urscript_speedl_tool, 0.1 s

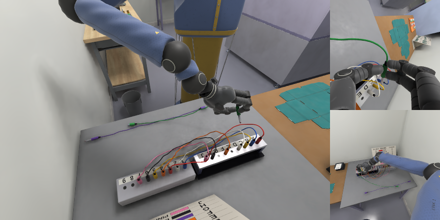R 274 455 413, 75 64 13, 65 -72 -23, 5, tips 0 -15 159, 15 13 159, -15 12 161. Base. Camera 652, -4 73 68, 100 5 0

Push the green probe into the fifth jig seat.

speedl(in_tool([-0.103, 0.079, -0.061, -0.32, 0.16, 1.00]), a=5)
rq_move(255)
set_thumb([0.000, 0.000, 0.000])
set_index([0.000, 0.000, 0.000])
set_middle([0.000, 0.000, 0.000])
set_base([0.000, 0.000, 0.00])
